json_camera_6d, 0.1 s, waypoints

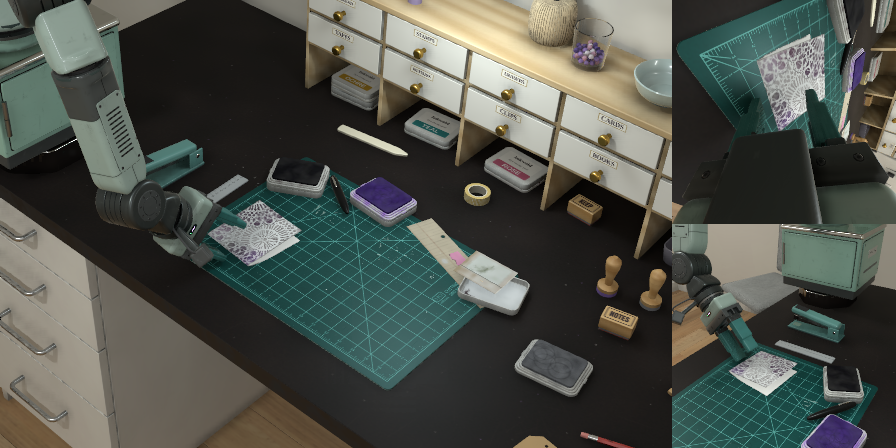R -172 21 1753, 52 23 82, 53 -84 -10, 50. Camera 1180, 4 -77 -64
{"arm": {"position": [-0.172, 0.021, 1.753], "rotation": [-0.670, -0.490, 0.558, 0.533, -0.841, -0.098], "gripper": 0.050}}

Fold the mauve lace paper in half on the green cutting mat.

{"arm": {"position": [-0.177, 0.023, 1.749], "rotation": [-0.670, -0.491, 0.556, 0.547, -0.833, -0.077], "gripper": 0.050}}
